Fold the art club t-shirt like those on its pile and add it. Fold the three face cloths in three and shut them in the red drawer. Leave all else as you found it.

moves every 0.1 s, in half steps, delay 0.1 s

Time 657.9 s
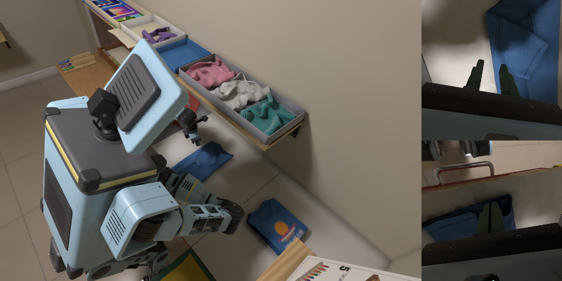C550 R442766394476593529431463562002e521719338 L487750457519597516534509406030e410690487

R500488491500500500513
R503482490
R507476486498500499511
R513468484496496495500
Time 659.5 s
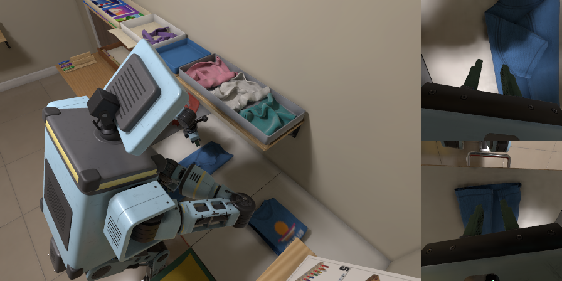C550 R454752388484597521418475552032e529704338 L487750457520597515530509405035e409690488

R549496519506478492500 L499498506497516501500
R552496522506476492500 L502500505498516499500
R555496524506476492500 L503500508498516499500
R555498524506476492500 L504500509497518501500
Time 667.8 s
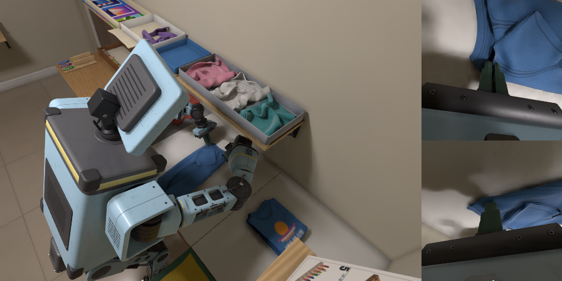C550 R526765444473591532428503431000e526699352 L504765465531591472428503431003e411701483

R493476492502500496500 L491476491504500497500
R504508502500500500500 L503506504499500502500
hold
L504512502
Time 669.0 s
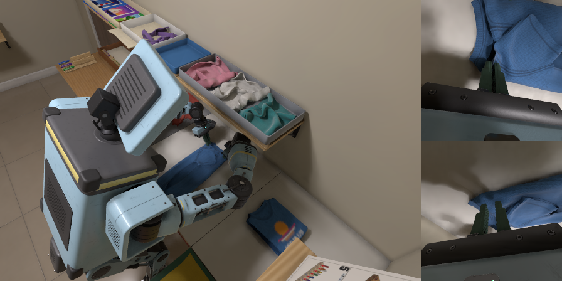C550 R526762445475592530429504430022e526697353 L503763465531591472428504431003e410700484

R500498513486496493500
R502502513486496493500
R502510513489496492500
R503518511491496491500
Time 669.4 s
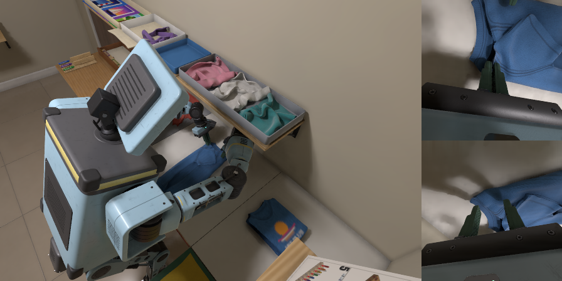C550 R526763448480596519431500428044e520695363 L503763465531591472428504431003e410700484

R501524507493496492500
R500524504495496493500
R501516503496498495500
hold
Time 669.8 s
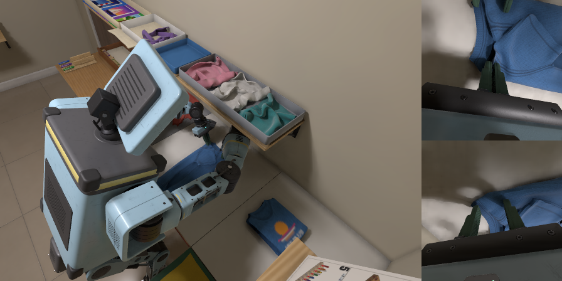C550 R526767449485598514433500426044e517695368 L503763465531591472428504431003e410700484

hold
R500500500
hold
R499504502
R499506502
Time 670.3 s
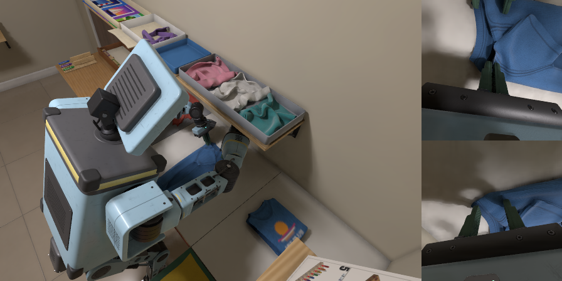C550 R527767449485598514433500426044e516696369 L503763465531591472428504431003e410700484

R497508501
R497508501
R497508501
R497508501
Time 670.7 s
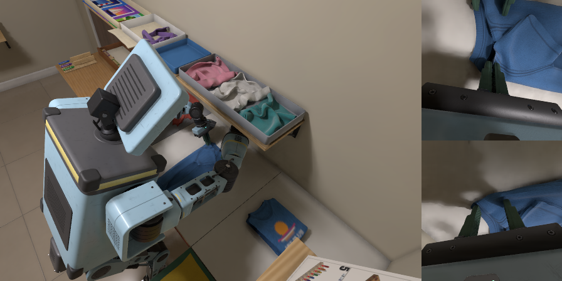C550 R526768449485598514433500426044e515696369 L503763465531591472428504431003e410700484

hold
R500508500
hold
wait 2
R498508499500500500495
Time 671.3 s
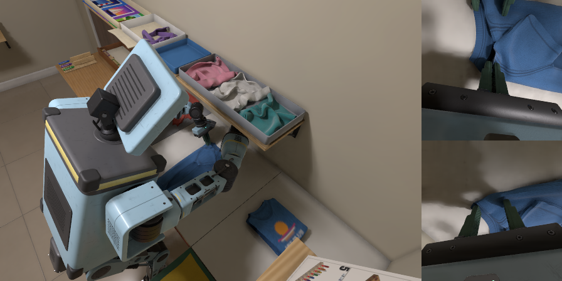C550 R526769449485598514433500426044e515696370 L503763465531591472428504431003e410700484

hold
R496508498501500498494
R497508496
R497508496502500501495
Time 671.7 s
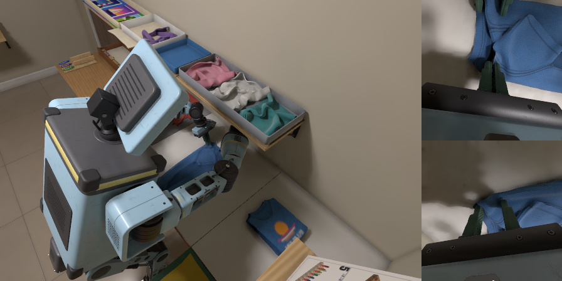C550 R526769449485598514433500426034e515696369 L503763465531591472428504431003e410700484

R497508496
R497510496500500500495
R497508496
R497508496500500500495
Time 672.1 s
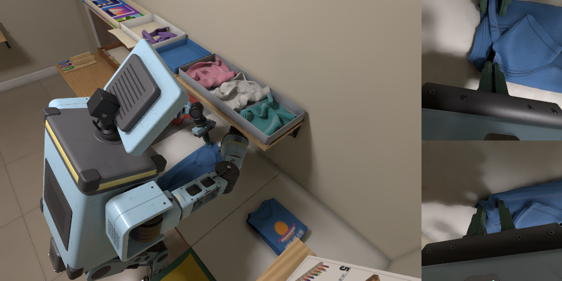C550 R525768448485598514433500426024e516696368 L503763465531591472428504431003e410700484

R497508496
R498508495500500500495
R498510495
R497510496500500500494
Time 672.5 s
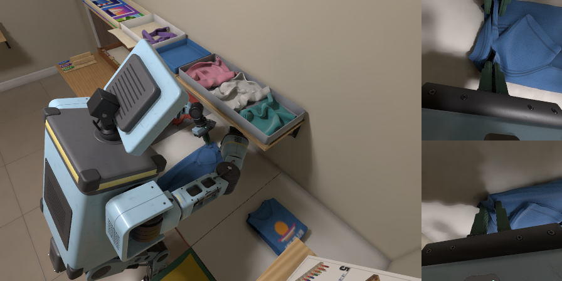C550 R525768448484598514433500426015e517697367 L503763465531591472428504431003e410700484

R497508496
R498508495500500500497
R497510494
hold
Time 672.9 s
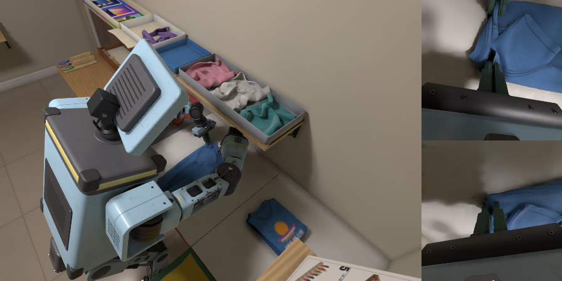C550 R524768447484598514433500426008e518697366 L503763465531591472428504431003e410700484

R498508495
R498508495
R497510496
R499510497
